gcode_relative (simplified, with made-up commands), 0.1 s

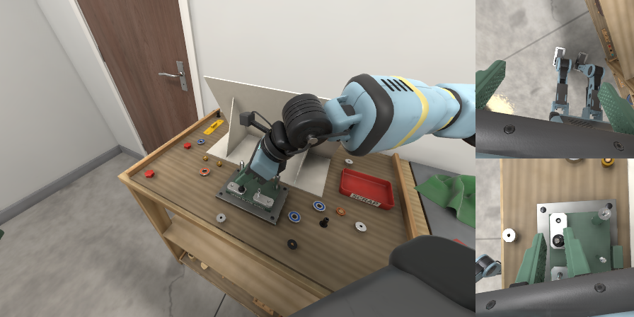R 478 -139 963, 32 41 -85, 78 -62 0, 21. L 347 232 1129, 0 0 -100, 0 -100 0, 110. Base. Camera 204 -28 1287, 71 -25 -66, -33 -94 0

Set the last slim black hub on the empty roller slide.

T1 G91 G1 X-0.4 Y-1.1 Z3.9 A-3.0 B2.5 C-0.1 S21.5
